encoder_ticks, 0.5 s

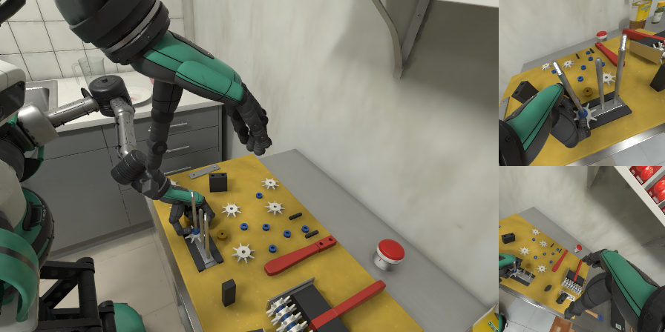R joints 17 130 37 92 -55 89 -155, 394 -303 434, 0 0 -100, 100 0 0, 96, tips 15 -12 123, 21 106 124, 4 106 125, -13 107 122, -28 104 102. L joints 110 20 -96 118 56 -72 114, 429 -123 72, 0 -37 -93, -100 0 0, 6, tips 17 -31 106, 18 -61 108, 6 -44 66, -10 -41 59, -22 -40 54. Torso joints 215. Base. Camera 299 -564 613, 42 69 -59, 87 -49 6
2245,3532,2464,3099,1417,3063,282,96,15,-12,123,21,106,124,4,106,125,-13,107,122,-28,104,102,3300,2271,958,3389,2689,1224,3345,6,17,-31,106,18,-61,108,6,-44,66,-10,-41,59,-22,-40,54,215,0,0,2048

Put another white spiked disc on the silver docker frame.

2244,3534,2465,3099,1418,3063,283,96,15,-12,123,21,106,124,4,106,125,-13,107,122,-28,104,102,3310,2360,985,3441,2728,1249,3267,22,16,-19,108,16,-74,107,6,-44,71,-10,-39,62,-22,-39,58,215,0,0,2048
